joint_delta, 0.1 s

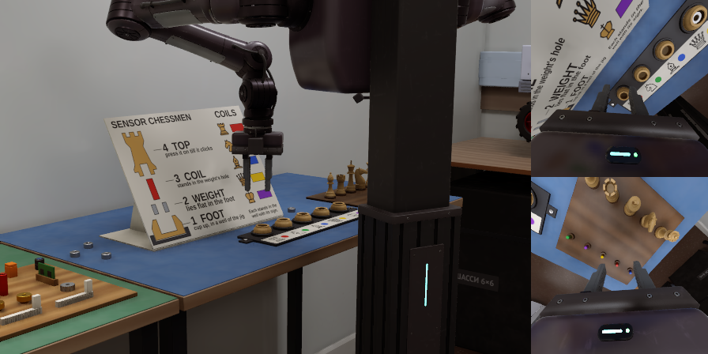R joints 101 66 -122 101 -67 0 64, 440 -361 125, 0 0 -100, 87 -49 -1, 50. L joints 86 38 -116 133 -70 -22 147, 269 129 100, 0 0 -100, -56 -83 0, 34. Torso joints 810. Base. Camera -1252 905 429, 87 -46 -18, -46 -89 0

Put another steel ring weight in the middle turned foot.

R501501500501499500500500 L515636465550515476403500 B500500500
